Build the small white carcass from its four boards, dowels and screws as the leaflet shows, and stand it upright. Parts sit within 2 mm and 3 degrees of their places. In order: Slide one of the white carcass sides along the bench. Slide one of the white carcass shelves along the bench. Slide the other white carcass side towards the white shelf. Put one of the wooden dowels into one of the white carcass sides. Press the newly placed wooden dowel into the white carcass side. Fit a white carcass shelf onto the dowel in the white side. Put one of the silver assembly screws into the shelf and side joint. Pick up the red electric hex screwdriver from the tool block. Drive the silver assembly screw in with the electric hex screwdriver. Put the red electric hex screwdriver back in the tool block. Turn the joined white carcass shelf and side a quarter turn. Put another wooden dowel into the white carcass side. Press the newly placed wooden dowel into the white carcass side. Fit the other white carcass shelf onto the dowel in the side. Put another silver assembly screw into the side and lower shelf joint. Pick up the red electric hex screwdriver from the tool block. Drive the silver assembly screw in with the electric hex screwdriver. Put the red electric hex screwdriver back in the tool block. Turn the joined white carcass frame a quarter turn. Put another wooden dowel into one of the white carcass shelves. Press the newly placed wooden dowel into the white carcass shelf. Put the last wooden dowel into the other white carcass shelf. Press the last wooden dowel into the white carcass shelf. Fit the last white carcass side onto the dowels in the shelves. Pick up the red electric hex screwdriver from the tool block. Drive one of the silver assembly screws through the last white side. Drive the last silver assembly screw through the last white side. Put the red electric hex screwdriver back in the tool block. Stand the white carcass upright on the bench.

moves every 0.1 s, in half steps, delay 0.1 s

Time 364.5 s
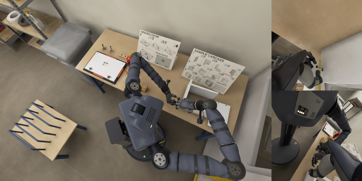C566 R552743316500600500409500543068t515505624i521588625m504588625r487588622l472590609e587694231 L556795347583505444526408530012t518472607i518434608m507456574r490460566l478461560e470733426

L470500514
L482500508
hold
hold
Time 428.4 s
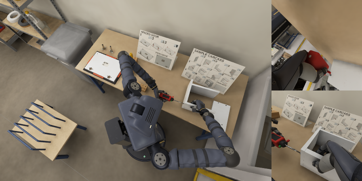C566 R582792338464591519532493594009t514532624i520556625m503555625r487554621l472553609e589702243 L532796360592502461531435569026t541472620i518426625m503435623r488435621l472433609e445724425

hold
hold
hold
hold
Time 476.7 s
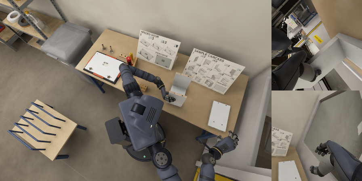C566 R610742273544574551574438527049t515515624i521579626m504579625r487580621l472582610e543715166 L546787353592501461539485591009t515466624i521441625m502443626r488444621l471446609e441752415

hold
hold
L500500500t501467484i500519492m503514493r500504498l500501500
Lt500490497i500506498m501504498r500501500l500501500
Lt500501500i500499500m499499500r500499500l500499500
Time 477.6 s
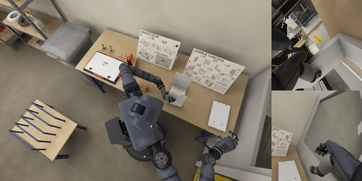C566 R610742273544574551574438527049t515515624i521579626m504579625r487580621l472582610e543715166 L546787353592501461539485591016t515469624i520437625m502439626r487441622l472444609e442752415

Lt500517500i500482500m501483499r500483500l500478500
Lt500513500i501488500m502486500r500485500
Li501496500r500491500l501489499
hold
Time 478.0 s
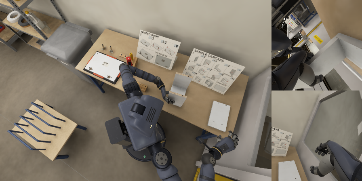C566 R610742273544574551574438527049t515515624i521579626m504579625r487580621l472582610e543715166 L546787353592501461539485591048t515485624i521421625m503422625r487423622l472422610e442752415

hold
L498500502
L489502504
L480502508498498500500
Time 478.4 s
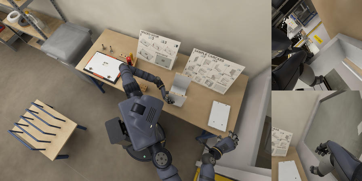C566 R610742273544574551574438527049t515515624i521579626m504579625r487580621l472582610e543715166 L546787353592501461539486591050t515486624i521421625m504421626r487421622l472419609e441752415

L470502514
L459502518
L448500521
L441500526
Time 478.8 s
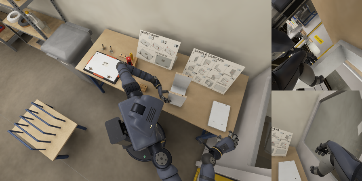C566 R610742273544574551574438527049t515515624i521579626m504579625r487580621l472582610e543715166 L538787356592500462538486591050t515486624i521421625m504421626r487421622l472419609e437747416

L441500526
L451500520
L473498510
hold
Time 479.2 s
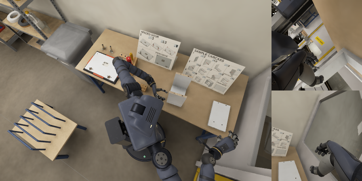C566 R610742273544574551574438527049t515515624i521579626m504579625r487580621l472582610e543715166 L526787361592501461538486591050t515486624i521421625m504421626r487421622l472419609e432733419

hold
hold
L502474502490506498500
L501446504480510496500
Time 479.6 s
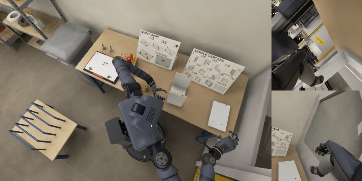C566 R610742273544574551574438527049t515515624i521579626m504579625r487580621l472582610e543715166 L526786361592500461539487591050t515486624i521421625m504421626r487421622l472419609e432732419

L503428507474514496500
L505416505470516497500
L510406508467514499500
L514400509465512501500
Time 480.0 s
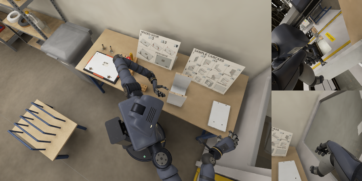C566 R610742273544574551574438527049t515515624i521579626m504579625r487580621l472582610e543715166 L527769362587489453548505588050t515486624i521421625m504421626r487421622l472419609e434729421

L521400509465510502500
L529402508466506507500
L537414508469496512500
L543430507472488516500
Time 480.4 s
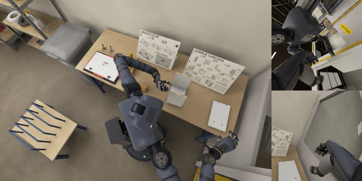C566 R610742273544574551574438527049t515515624i521579626m504579625r487580621l472582610e543715166 L532747364585480452552529580050t515486624i521421625m504421626r487421622l472419609e436726422

L546454504473482521500
L545476502477480522500
L541490501479480522500
L536500502479478522500
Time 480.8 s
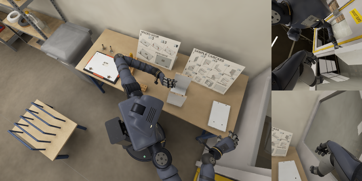C566 R610742273544574551574438527049t515515624i521579626m504579625r487580621l472582610e543715166 L543739366593487467536550579050t515486624i521421625m504421626r487421622l472419609e436727422

L533506501478480524500
L531510499478482524500
L527512500478482524500
L524512501476484523500
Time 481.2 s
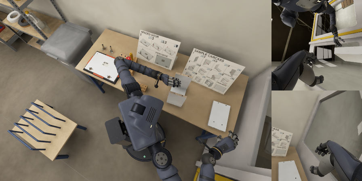C566 R610742273544574551574438527049t515515624i521579626m504579625r487580621l472582610e543715166 L550740367598499482514567573050t515486624i521421625m504421626r487421622l472419609e435735420

L520514502476486525500
L518514504476486525500
L515514505474488523500e492536482
L515512507474488523500
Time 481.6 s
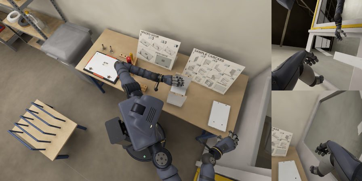C566 R610742273544574551574438527049t515515624i521579626m504579625r487580621l472582610e543715166 L554744368598516491493580559050t515486624i521421625m504421626r487421622l472419609e433743416

L514510509474488523500
L512510513474488523500
L509512514474490523500
L509510516474490523500
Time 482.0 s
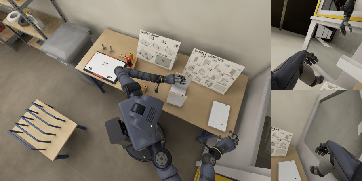C566 R610742273544574551574438527049t515515624i521579626m504579625r487580621l472582610e543715166 L557747370595532495473587540050t515486624i521421625m504421626r487421622l472419609e431754410

L508510518474488523500
L506510520474488523500
L505512522474488523500
L507514526474486523500
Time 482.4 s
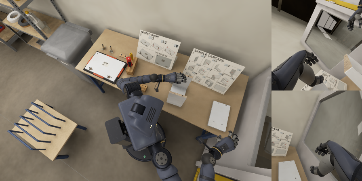C566 R610742273544574551574438527049t515515624i521579626m504579625r487580621l472582610e543715166 L559750374588547494455587520050t515486624i521421625m504421626r487421622l472419609e431775391

L506514530474486523500
L505514532474484523500
L505514534476482523500
L506516538477482522500
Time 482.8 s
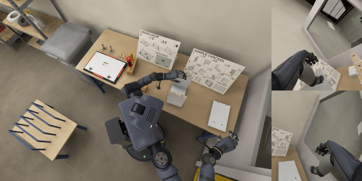C566 R610742273544574551574438527049t515515624i521579626m504579625r487580621l472582610e543715166 L560754381580560493440580497050t515486624i521421625m504421626r487421622l472419609e440787377

L506516540477480520500
L505518542479480520500
L506516540484480519500
L504514536487482513500
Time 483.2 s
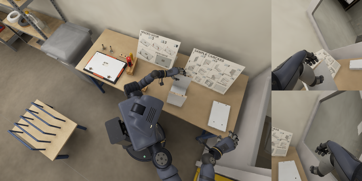C566 R610742273544574551574438527049t515515624i521579626m504579625r487580621l472582610e543715166 L561758390570571493430567475050t515486624i521421625m504421626r487421622l472419609e449791373

L502508521492490507500
hold
hold
L500500500502500500500
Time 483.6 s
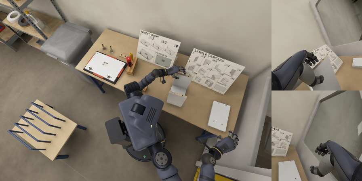C566 R610742273544574551574438527049t515515624i521579626m504579625r487580621l472582610e543715166 L561760394568573494429563467050t515486624i521421625m504421626r487421622l472419609e453792372

L500500500
hold
B499500505
B498500513
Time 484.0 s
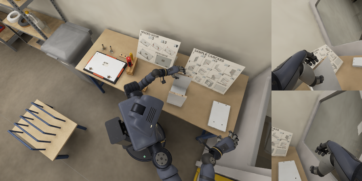C566 R610742273544574551574438527049t515515624i521579626m504579625r487580621l472582610e543715166 L561760394568574495429563467050t515486624i521421625m504421626r487421622l472419609e453792373

B496500523
L498500502 B495500533
B493500542
R499500504 B492500549
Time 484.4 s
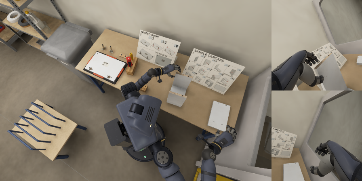C566 R609742283540574554571438532049t515515624i521579626m504579625r487580621l472582610e549715171 L550760400568574500432563462050t515486624i521421625m504421626r487421622l472419609e446792371

B491500556
L498500500 B490499563
L498500502 B488499568
B487499572
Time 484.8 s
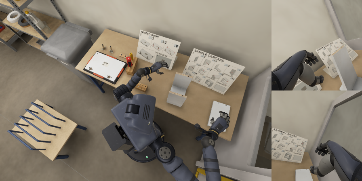C566 R604742307529574560565438545049t515515624i521579626m504579625r487580621l472582610e564715184 L525760411567574512440563450050t515486624i521421625m504421626r487421622l472419609e428792364

R498498500 B487499576
B487499579
L500500500 B487499580
B487499581
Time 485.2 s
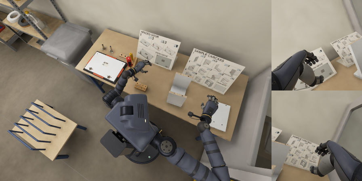C566 R590742335514574566552438558049t515515624i521579626m504579625r487580621l472582610e580715206 L489760417562574527453563438050t515486624i521421625m504421626r487421622l472419609e407792349

B487499580
B487499577
B487499574
B488499570
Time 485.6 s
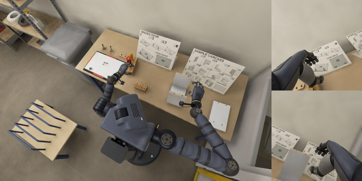C566 R570742359498574567537438569049t515515624i521579626m504579625r487580621l472582610e591715232 L452760415554574541469563428050t515486624i521421625m504421626r487421622l472419609e388792329

B489499564
B490499558
L502500500 B491499551
B493499543
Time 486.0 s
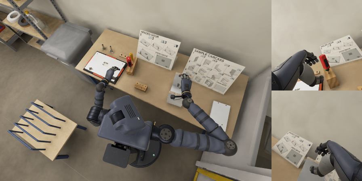C566 R550742375485574566523438575049t515515624i521579626m504579625r487580621l472582610e596715255 L424760407545574551484563424050t515486624i521421625m504421626r487421622l472419609e377792310

B495500534
R502500500 L502500500 B496500526
B497500517
R503500497 L504500501 B498500508
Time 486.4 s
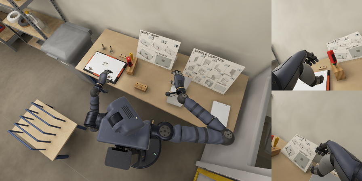C566 R539742381479574564515438577049t515515624i521579626m504579625r487580621l472582610e596715268 L410760401540574555491563423050t515486624i521421625m504421626r487421622l472419609e373792298

R503500497
hold
L500500500
hold
